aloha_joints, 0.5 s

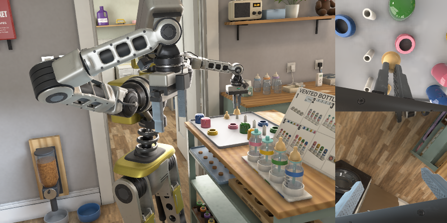R joints -3 112 34 112 -57 108 -145, 304 -353 367, 0 0 -100, 0 100 0, 110. L joints 76 118 -90 92 -84 78 -81, 176 642 119, 0 1 -100, -81 -59 -1, 11. Torso joints 485. Base. Camera 647 -977 598, -47 83 -28, 88 48 -6
[1.334, 2.054, -1.572, 1.597, -1.472, 1.353, -1.407, 0.10, -0.047, 1.951, 0.593, 1.963, -0.987, 1.878, -2.532, 1.00, 0.485, 0.000, 0.000, 0.000]

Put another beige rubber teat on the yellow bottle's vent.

[1.309, 2.005, -1.383, 1.949, -1.491, 1.484, -0.989, 0.00, -0.047, 1.950, 0.593, 1.964, -0.987, 1.877, -2.532, 1.00, 0.485, 0.000, 0.000, 0.000]
